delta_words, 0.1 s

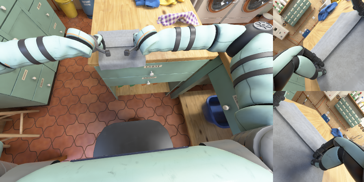R 10 384 393, -4 98 20, -18 -21 96, 4, tips 13 31 104, 17 48 105, 3 48 105. L -167 384 376, 0 98 21, 1 21 -98, 5, tips 13 -30 104, 17 -48 105, 3 -48 105. Base. Head -6 54. Camera 1220, 3 94 35, 100 -3 0

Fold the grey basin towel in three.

R down 1 away 7 tipaway 0 open 1t500500501i500500500m500499500 L down 2 away 7 tipaway 0 open 1t499501500i500500499m500500500 B500500500
